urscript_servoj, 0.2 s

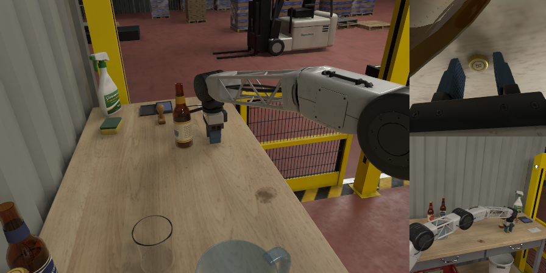R joints -20 41 36 27 0 76 -72, 1129 401 20, 0 0 -100, 100 3 0, 43. Camera 206 567 524, 87 -13 -47, -17 -98 -5
servoj([-0.3467, 0.7144, 0.6250, 0.4698, 0.0010, 1.3327, -1.2543])
rq_move(139)

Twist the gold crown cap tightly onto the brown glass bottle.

servoj([-0.3467, 0.7163, 0.6263, 0.4709, 0.0010, 1.3293, -1.2543])
rq_move(131)
